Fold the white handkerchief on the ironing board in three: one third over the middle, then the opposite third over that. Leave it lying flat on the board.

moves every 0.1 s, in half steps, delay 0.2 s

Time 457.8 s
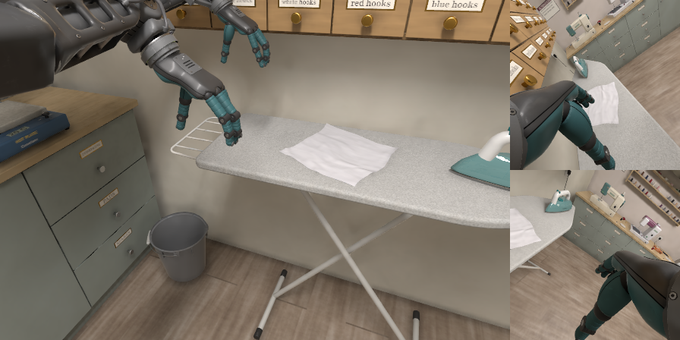C535 R477568383501600500592499461096t515488623i521606624m504606625r487607622e433514304 L488564476499600500407499538096t515512623i521394624m504394625r487393622e384540510

hold
Lm500502500
Li498500500m500519499r500511501
Li496500500m500544485r500542494
Li495500500m502556462r502564467
Lm502542456r503552448
Li498500500m502519468r503525455
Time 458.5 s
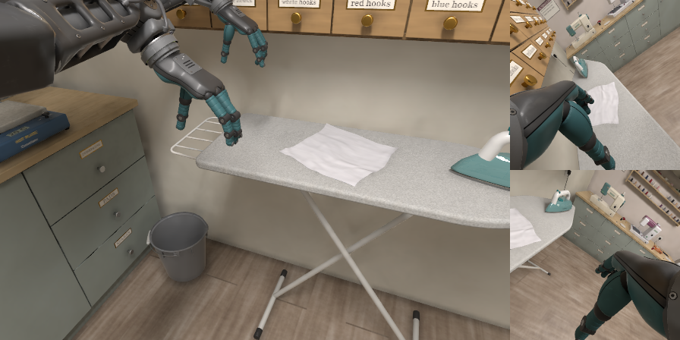C535 R477568383501600500592499461096t515488623i521606624m504606625r487607622e433514304 L488564476499600500407499538092t515512623i519394624m504415623r487408622e384540510

Lr501504475
Lm500501493
Lm500500495r500499496
Rm500498500
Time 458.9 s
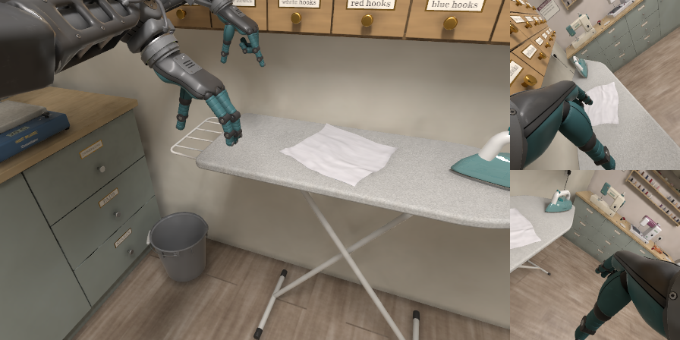C535 R477568383501600500592499461096t515488623i521606624m504606625r487607622e433514304 L488564476499600500407499538071t515512623i516395624m506457579r490460569e384540510

Ri498500500m500481499r500489501
Ri496500500m500456485r500458494
Ri495500500m502444462r502436467
Rm502458456r503448447
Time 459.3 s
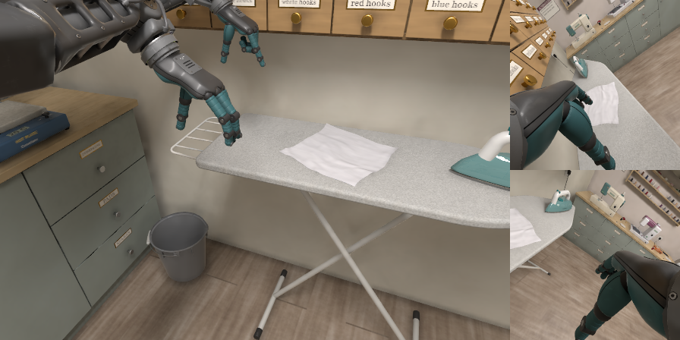C535 R477568383501600500592499461096t515488623i520606624m504595625r487600622e433514304 L488564476499600500407499538072t515512623i516395624m506456574r490459566e384540510

Ri498500500m502481468r502476456
Rr501496478
Rm500499493r500499493
Rt500501500i499499500m500500495r500500495 Lt500499500i500501500
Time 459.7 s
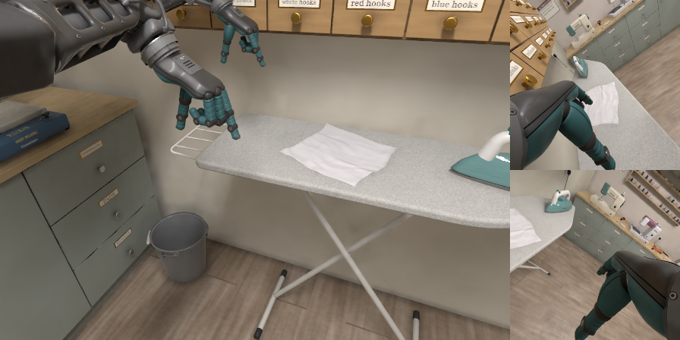C535 R477568383501600500592499461072t515488623i516604624m506544580r490540572e433514304 L488564476499600500407499538072t515512623i516395624m506456574r490459566e384540510

R505506490500504500500t500512501i499489501 L503506484500504500500t500488501i500511501
R509514473501510497500t500514501 L506516459502508499500t500488501
R515520458503516497500t500515501i500485501 L511522436503514497500t500485501i500515501
R517524453503518497500t500513500i500487500 L511526426503516497500t500487500i500514500
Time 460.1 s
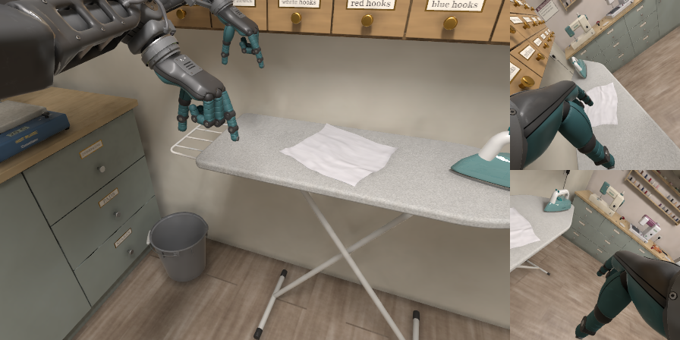C535 R478568381501600500591499460062t515494624i515598625m506544574r490540566e432514303 L489565474499600500408499540062t515506624i516401625m506456574r490459566e384540510

R520526450503520497500t499513500i500487500 L514528422503516497500t500487500i500514500
R521526447503520497500t500513500i500488500 L515530418501518497500t500487500i500512500
R522528443503522497500t500512500i500488500e478508474 L514532412501518497500t500488500i500513500
R522530443505524496500t500510500i500495500e478506476 L514532410503520497500t500490500i499511500
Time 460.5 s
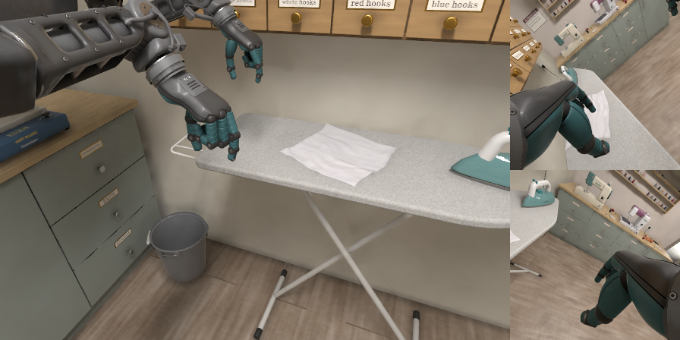C535 R481573371504600502585498448037t515511624i515582625m506544574r490540566e428517299 L491571459501600502413500550037t515490624i516419625m506456574r490459566e391543511

R523530440504524494500t500502500i500495500e479506478 L514532405502520495500t500492500i499504500
R522532439502524495500t500502500i500496500 L516536405502520495500t500498500i500503500
R523534436503524497500t500501500 L517536400503522497500t500497500e561538463
R525532435505526496500t501514497i502486497m500500498r500501498 L516536398503522497500i500504499
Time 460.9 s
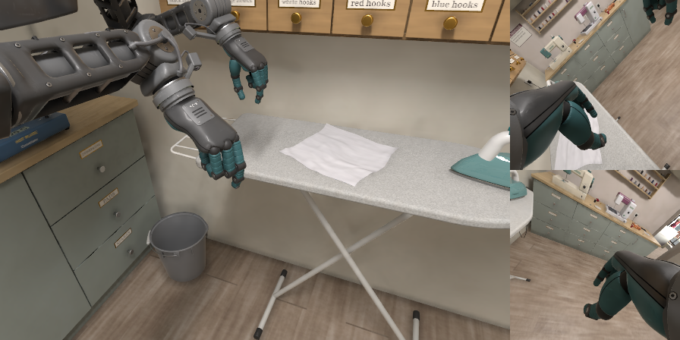C535 R486579359507600504575497434023t515521624i515574625m506544574r490540566e424518294 L494578439504600504421501561020t515478624i515429625m506457574r490459566e403548509

R525532433504526494500t501506499i501494499m501500500r500500499 L517536396503522497500t501490498i501511498m500500498r500500498
R523534434504526494500t501513497i501488497m500500498r500500497 L517538396503522497500t500495499i500504499m500500499r500500499
R525534435504526494500t499494502i498507502m500500501r500500501 L517538396502524495500t501490498i501509499m500500498r500500497
R526534433505526496500e488506492 L517538396500524496500t499505501i499494501m500500502r500500501
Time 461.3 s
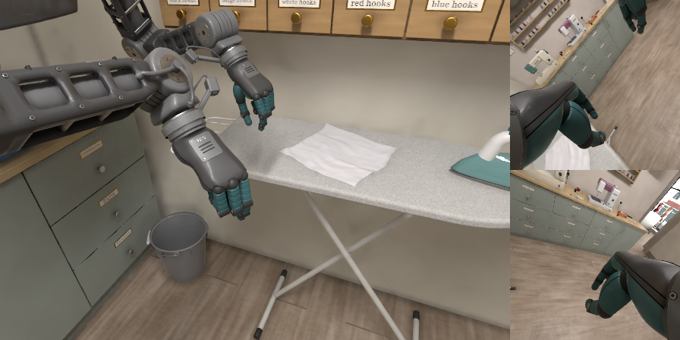C535 R490587345511599505562497421010t516529623i516564624m506543573r490540565e419521290 L497586418507600506432501573011t516473624i516436624m506457573r490459565e416556499

R525534433503526497500t499491502i499509502m500500502 L516538398503522497500
R527532435502526495500 L517538396503522497500i499493501
R525534435504526494500 L516538398503522497500
R523534436504526494500 L515538401503522497500
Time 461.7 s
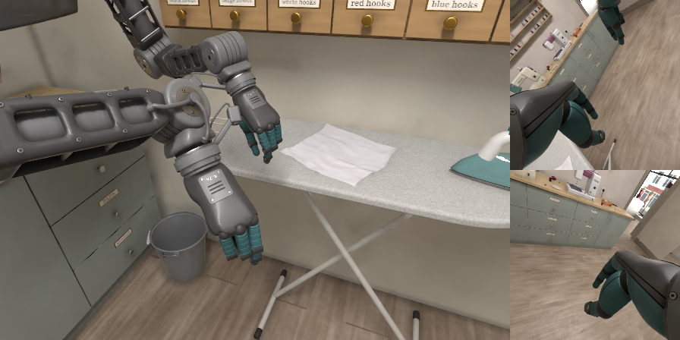C535 R496594331515599506546498411018t515524625i515570626m506543574r490541566e416523288 L500594396511599507445500584015t515474624i515432625m506457574r490459566e427561486

R522532439503524497500 L515534403500520496500
R524530442503524497500e500506506 L516534405500520496500e533502426
R522530443504522494500e502504506 L516534409501520497500
R522528443504522494500 L514532410503520497500e548488440
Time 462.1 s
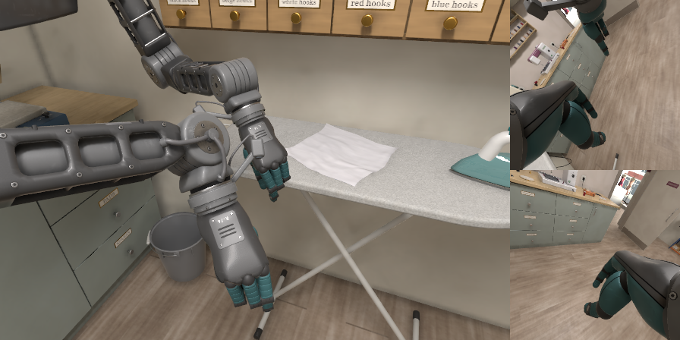C535 R501601318519598506529500404019t515523625i515571626m506543574r490541566e414526289 L503602375515599507459500591017t515476624i515431625m506457575r490459566e437563471

R519526448503522497500 L514528416503518497500e558480449
R519524454503520497500 L512528423501516497500e560474454
R518524455503518497500 L512526428501516497500e550472452
R516524456503516497500 L511526432501514497500e536478446
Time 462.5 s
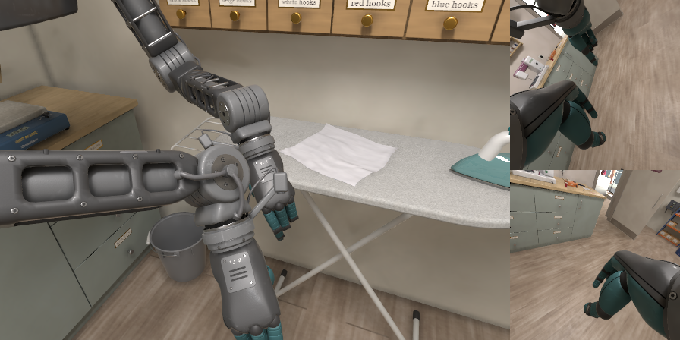C535 R505606307523597505513502401019t515523625i515571626m506543574r490541566e415527290 L506608357518598507472498596017t515476624i515431625m506457575r490459566e446561457

R512516468501512497500 L507516450499510498500e518486457
L502508478
hold
hold
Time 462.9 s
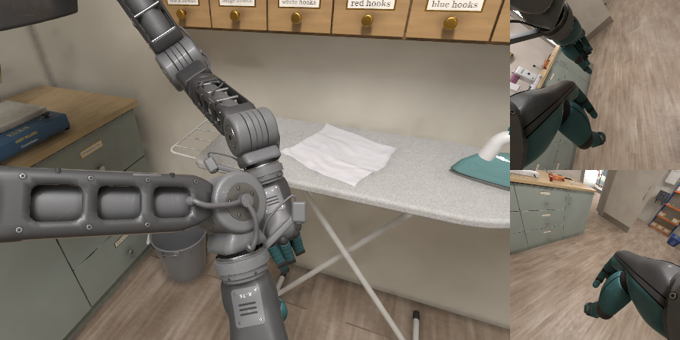C535 R508610298525597504503503400019t515523625i515571626m506543574r490541566e416528293 L507613345520598506480498598017t515476624i515431625m506457575r490459566e454556446

hold
B500501503
B500503512
B500505525
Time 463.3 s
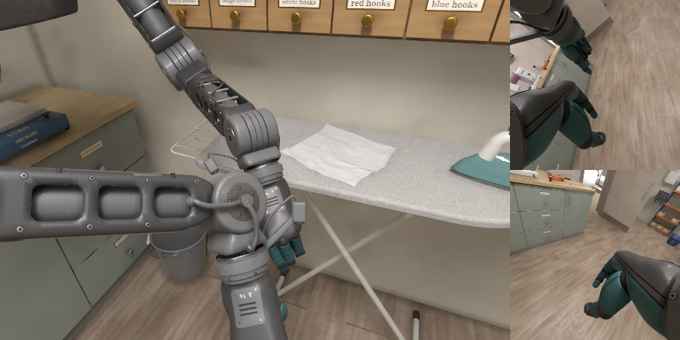C535 R508610299525597504503503400019t515523625i515571626m506543574r490541566e416528293 L507613345520598506480498598017t515476624i515431625m506457575r490459566e454556446

B500508537
B500511548
B501514558
B502515567
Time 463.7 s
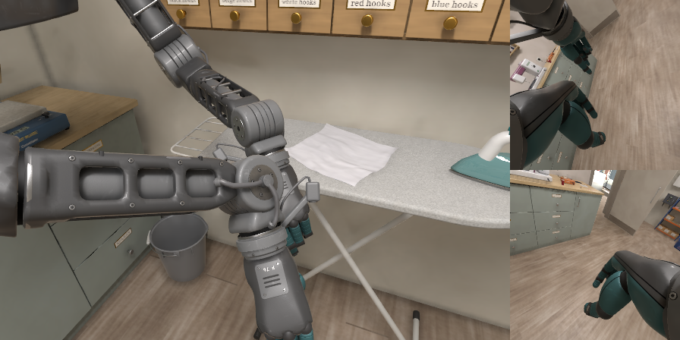C535 R515610309525597505509503400019t515523625i515571626m506543574r490541566e424528297 L511613354520598507474498597017t515476624i515431625m506457575r490459566e452556452

B502517574
B503518578
B505518580
B506518580
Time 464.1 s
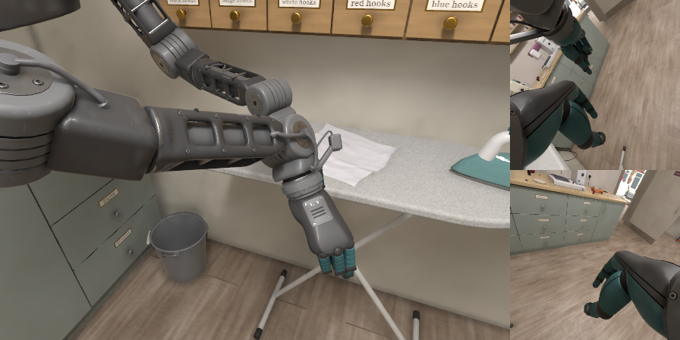C535 R533610341524597510528503404019t515523625i515571626m506543574r490541566e445528313 L521613385518598510457499590017t515476624i515431625m506457575r490459566e444556470

B507517579
B507516575
B507514570
B507512562
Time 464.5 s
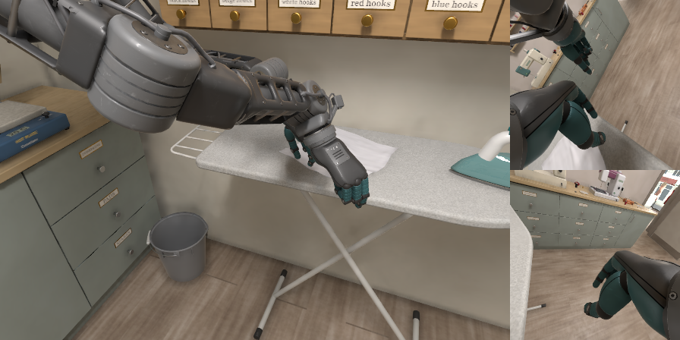C535 R549610390520597516552503414019t515523625i515571626m506543574r490541566e470528337 L526613430515598515435498576017t515476624i515431625m506457575r490459566e432556490

B507510553
B506508541
B504505530
L499500498 B502503518
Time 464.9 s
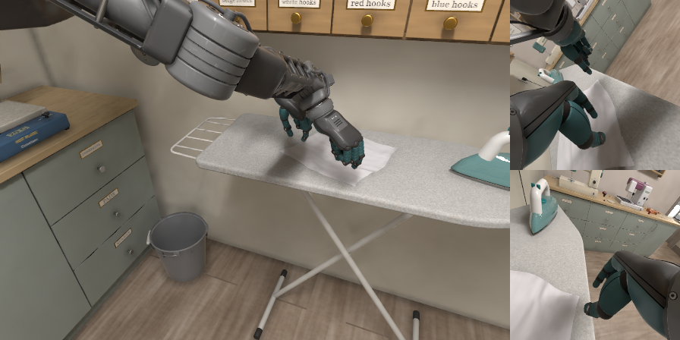C535 R554610424517597519565503424019t515523625i515571626m506543574r490541566e485528359 L525613459512598517423498564017t515476624i515431625m506457575r490459566e421556502

hold
hold
hold
hold
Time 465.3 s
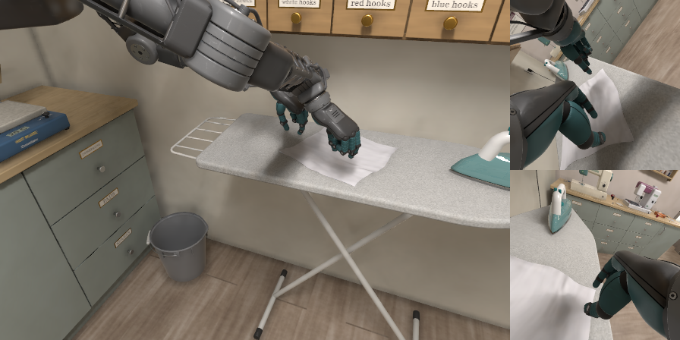C535 R554610432516597520569503428019t515523625i515571626m506543574r490541566e490528367 L523613466511598518420498560017t515476624i515431625m506457575r490459566e416556506

hold
hold
hold
hold
hold
